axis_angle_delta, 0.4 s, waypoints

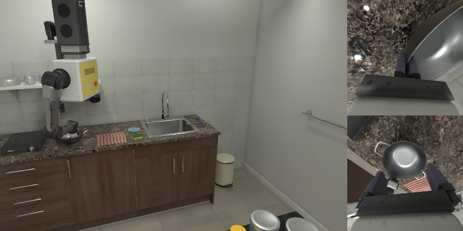R 370 -280 261, 0 0 -100, 0 -100 0, 94. L 215 -181 56, 25 -31 -92, 59 -70 40, 6. Base. Camera -850 1578 892, 10 -94 -31, -99 -11 0

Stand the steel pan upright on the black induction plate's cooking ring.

right position: 0.0 0.0 0.0
left position: 1.6 0.2 7.8; rotation: -0.78 -0.62 0.04 3.0; gripper: 0.0
base: 0.0 0.0 0.0
